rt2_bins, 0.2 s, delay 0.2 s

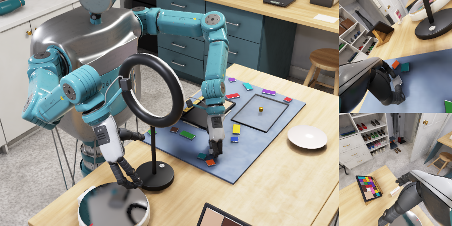R 631 -432 328, 25 61 -75, 50 -75 -44, 96, tips 15 -12 123, 21 106 124, 4 106 125. L 565 26 10, 0 0 -100, -71 70 0, 13, tips 17 -26 107, 18 -64 109, 6 -43 74. Base. Camera 1172 -1025 1010, -50 66 -57, 80 60 -1

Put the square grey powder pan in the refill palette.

0 128 128 128 128 128 128 0 128 128 128 128 128 128 128 128 128 128 129 132 128 128 128 229 128 127 128 128 129 128 128 128 127 128 128 128
